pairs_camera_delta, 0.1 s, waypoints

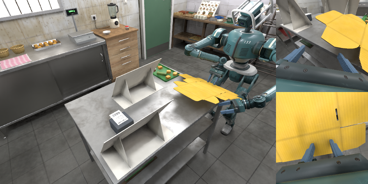R 664 -87 1429, -34 90 28, -63 -44 64, 50. L 550 107 1042, -88 23 41, 32 -35 88, 109. Base. Camera 1634, -6 -80 -60

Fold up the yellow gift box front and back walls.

R: position x=+0 y=-4 z=-2 | L: position x=-49 y=-12 z=+43 rotation rx=+5.2 ry=-0.3 rz=+3.4 | base forward=+0 left=+0 turn_left=+0.0
